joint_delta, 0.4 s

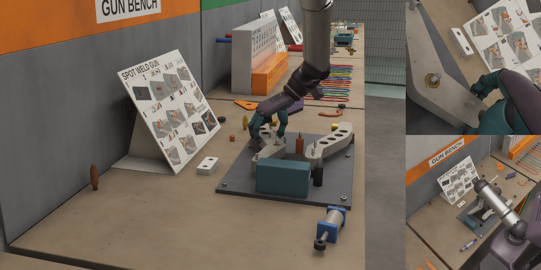R joints 8 80 -38 92 -58 -62 31, 529 -219 54, 12 -8 -99, 89 46 7, 42, tips 14 18 124, 24 74 125, 7 75 125, -10 42 56, -22 42 51. Torso joints 901. Base. Camera 301 1020 487, 31 -90 -32, -95 -32 -1

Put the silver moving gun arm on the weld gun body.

R501500500500501499499504t500496500i500503500m500503500r500500500l500500500
